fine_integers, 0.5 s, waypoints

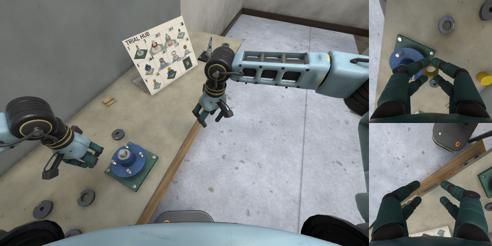R 454 -95 181, 0 0 -100, -43 90 0, 38, tips 19 -27 131, 19 27 131, -19 28 131, -19 -27 132. L 306 301 165, 0 1 -100, 8 100 1, 2, tips 19 9 130, 19 -9 131, -19 -12 130, -19 12 131. Base. Camera 125 0 622, 57 -1 -82, -2 -100 0
45419,-9549,18136,6848,-30620,14,3786,1887,-2706,13140,1857,2700,13120,-1857,2753,13116,-1857,-2706,13161,30641,30067,16520,-1215,-31375,-101,203,1922,937,12970,1857,-887,13101,-1857,-1239,12951,-1857,1229,13110,0,0,0

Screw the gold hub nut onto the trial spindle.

45441,-9557,18167,6852,-30601,-71,3800,1885,-2700,13143,1857,2786,13114,-1857,2840,13109,-1857,-2695,13168,34305,21501,18546,848,-31430,36,0,1876,292,12718,1857,592,12316,-1857,-308,12557,-1857,-309,12448,11,23,-7
